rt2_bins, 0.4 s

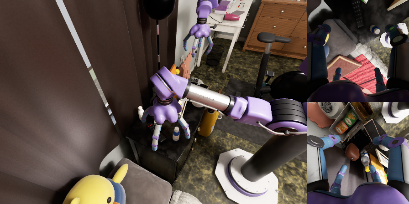R 506 -540 1018, 3 4 -100, 42 91 5, 134, tips 0 -81 179, 72 0 179, 0 72 179, -72 0 179. L 740 68 973, 1 2 -100, -39 -92 -3, 195, tips 0 110 179, 110 0 179, 0 -110 179, -110 0 179. Camera 743 452 1568, 7 -67 -74, -100 -4 -6

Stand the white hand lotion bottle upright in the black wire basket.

0 133 141 136 133 124 128 121 128 138 128 117 128 128 128 117 128 139 128 128 130 148 131 131 126 131 0 128 128 128 128 128 128 128 128 128 128 128 128
